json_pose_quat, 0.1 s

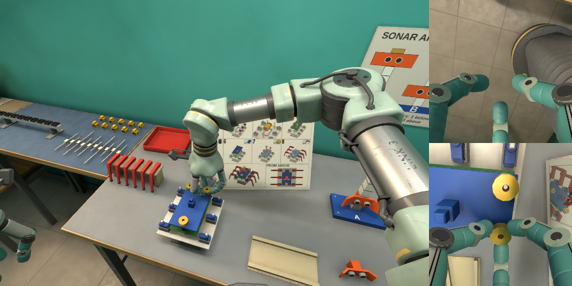R 508 -90 116, 0 0 -100, 57 -82 0, 19, tips 0 -18 146, 15 8 146, -15 10 146. L 343 291 225, 0 0 -100, 25 -97 0, 30, tips 0 24 147, 20 -12 146, -20 -11 146. Base. Head -13 38. Camera 110 -18 604, 76 -18 -62, -23 -97 0
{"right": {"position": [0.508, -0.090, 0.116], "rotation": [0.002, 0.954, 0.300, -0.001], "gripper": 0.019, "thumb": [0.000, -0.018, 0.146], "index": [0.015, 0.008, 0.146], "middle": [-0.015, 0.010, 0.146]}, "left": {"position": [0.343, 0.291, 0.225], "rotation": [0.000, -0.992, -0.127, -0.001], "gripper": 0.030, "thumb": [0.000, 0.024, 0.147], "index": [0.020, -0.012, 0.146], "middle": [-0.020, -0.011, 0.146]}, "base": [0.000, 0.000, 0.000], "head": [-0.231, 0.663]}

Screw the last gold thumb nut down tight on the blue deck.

{"right": {"rotation": [0.001, 1.000, -0.018, -0.001], "gripper": 0.004, "thumb": [0.000, -0.008, 0.142], "index": [0.003, 0.003, 0.141], "middle": [-0.004, 0.001, 0.140]}, "left": {"position": [0.343, 0.290, 0.225], "gripper": 0.031, "index": [0.021, -0.013, 0.147], "middle": [-0.020, -0.011, 0.147]}, "head": [-0.233, 0.663]}
